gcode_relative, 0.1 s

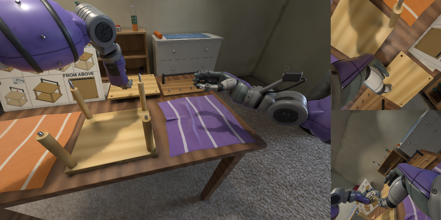R 538 -190 180, 26 97 0, 97 -26 0, 47, tips 15 16 124, 21 77 126, 4 78 126, -13 78 122. L 721 53 140, 87 -23 -44, 42 -11 90, 22, tips 15 -28 124, 21 -65 125, 4 -66 125, -12 -67 122. Base. Head -12 40. Camera 227 -17 348, 75 -16 -64, -21 -98 0

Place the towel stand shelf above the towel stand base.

T1 G91 G1 X0.0 Y0.0 Z0.0 A0.0 B0.0 C0.0 S47.0
T2 G91 G1 X0.4 Y-0.1 Z-3.8 A0.0 B0.0 C0.0 S22.6
